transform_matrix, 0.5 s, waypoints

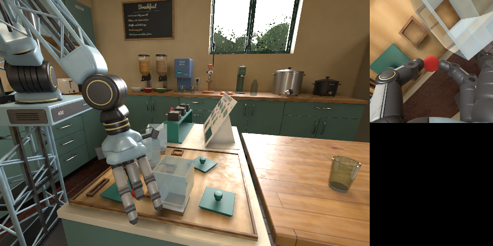R 545 -369 80, 19 -1 -98, 40 -91 9, 29, tips 0 -27 176, 30 96 176, 0 25 178, -30 97 175. Base. Camera 651 -780 394, 7 96 -28, 100 -7 1
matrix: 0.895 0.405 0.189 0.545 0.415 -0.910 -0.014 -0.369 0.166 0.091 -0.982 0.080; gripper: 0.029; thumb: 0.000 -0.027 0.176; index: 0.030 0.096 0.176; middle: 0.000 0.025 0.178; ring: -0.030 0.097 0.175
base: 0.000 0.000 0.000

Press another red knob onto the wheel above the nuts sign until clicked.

matrix: 0.854 0.495 0.159 0.545 0.508 -0.860 -0.051 -0.343 0.111 0.125 -0.986 0.181; gripper: 0.013; thumb: 0.000 -0.001 0.166; index: 0.030 0.095 0.176; middle: 0.000 -0.013 0.160; ring: -0.030 0.095 0.176
